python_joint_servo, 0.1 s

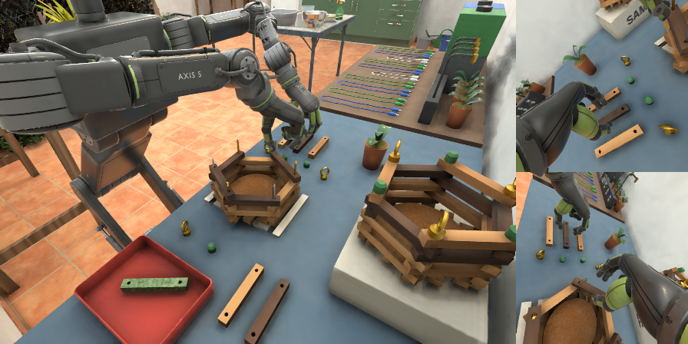R joints 102 13 -100 90 87 -49 24, 489 102 131, 0 -1 -100, 54 84 -1, 33, tips 15 23 124, 24 71 125, 6 70 125, -10 41 64, -22 40 57. L joints 105 76 -116 125 55 -56 61, 445 305 60, -1 -2 -100, -100 1 1, 34, tips 15 -22 124, 24 -71 125, 7 -71 125, -10 -40 66, -21 -39 60. Torso joints 392. Base. Camera 758 -379 482, -45 64 -62, 83 56 -3
right.servo_j([1.781, 0.221, -1.748, 1.563, 1.521, -0.850, 0.423])
right.gripper.move(0.033)
right.move_thumb(0.015, 0.023, 0.124)
right.move_index(0.024, 0.071, 0.125)
right.move_middle(0.006, 0.070, 0.125)
right.move_ring(-0.010, 0.041, 0.064)
right.move_little(-0.022, 0.040, 0.057)
left.servo_j([1.836, 1.323, -2.023, 2.176, 0.963, -0.982, 1.061])
left.gripper.move(0.034)
left.move_thumb(0.015, -0.022, 0.124)
left.move_index(0.024, -0.071, 0.125)
left.move_middle(0.007, -0.071, 0.125)
left.move_ring(-0.010, -0.040, 0.066)
left.move_little(-0.021, -0.039, 0.060)
torso.move(0.392)
base.move(0.000, 0.000, 0.000)

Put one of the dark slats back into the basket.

right.servo_j([1.828, 0.277, -1.754, 1.617, 1.489, -0.888, 0.550])
right.gripper.move(0.034)
right.move_index(0.024, 0.072, 0.125)
right.move_ring(-0.010, 0.041, 0.065)
right.move_little(-0.022, 0.040, 0.058)
left.servo_j([1.774, 1.312, -2.011, 2.171, 0.893, -0.968, 1.118])
left.gripper.move(0.035)
left.move_thumb(0.015, -0.021, 0.124)
left.move_index(0.024, -0.072, 0.125)
left.move_middle(0.007, -0.072, 0.125)
left.move_ring(-0.010, -0.040, 0.065)
left.move_little(-0.022, -0.039, 0.059)
torso.move(0.393)
